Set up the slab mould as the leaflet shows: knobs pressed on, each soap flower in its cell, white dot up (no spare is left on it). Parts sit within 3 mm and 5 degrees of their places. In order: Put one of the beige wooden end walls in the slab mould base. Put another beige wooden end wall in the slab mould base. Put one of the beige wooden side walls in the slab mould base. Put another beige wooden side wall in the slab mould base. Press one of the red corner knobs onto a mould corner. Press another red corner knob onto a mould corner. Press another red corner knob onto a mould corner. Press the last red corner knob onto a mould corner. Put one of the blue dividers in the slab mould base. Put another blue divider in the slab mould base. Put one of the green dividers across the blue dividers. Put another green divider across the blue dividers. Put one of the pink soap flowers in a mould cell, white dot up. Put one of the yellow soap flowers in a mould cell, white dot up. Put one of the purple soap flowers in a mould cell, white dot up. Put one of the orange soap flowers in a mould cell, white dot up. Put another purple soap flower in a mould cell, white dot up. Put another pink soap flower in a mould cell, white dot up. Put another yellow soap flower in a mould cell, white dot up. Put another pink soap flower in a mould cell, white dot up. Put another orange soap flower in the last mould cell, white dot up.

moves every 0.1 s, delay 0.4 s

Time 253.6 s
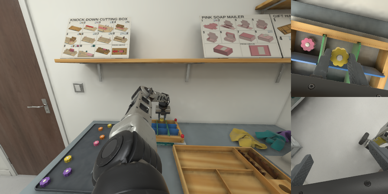C518 R571557163474588461416500554110e553509119 L533613428501597526600500494033e497540354 E580518

R500520500e500519500 L499521500e500520500
R500523500e501522500 L501524500e502521500
R500523500e501521500 L500523500e502521500
R500519500e500520500 L500518500e500520500
R500511500e499514501 L499511500e498515500
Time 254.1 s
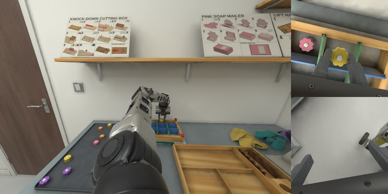C518 R571558163474588461416500554110e553509119 L533614428501597526600500494033e497540354 E580518

hold
L500500500
hold
hold
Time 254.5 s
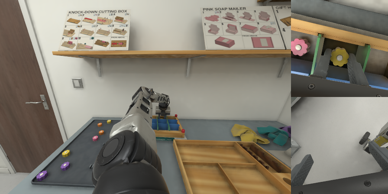C518 R571558163474588461416499554110e553509120 L533614428501597526600500494033e497541354 E580518

hold
L500502500
L500504500
L500504500
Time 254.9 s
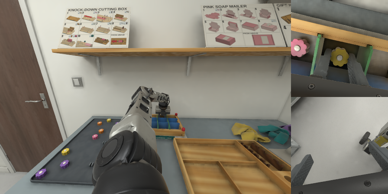C518 R571557163474588461416500554110e553509120 L533613428501597526600500494033e497540354 E580518

L500503500
L500503500
hold
L500501500
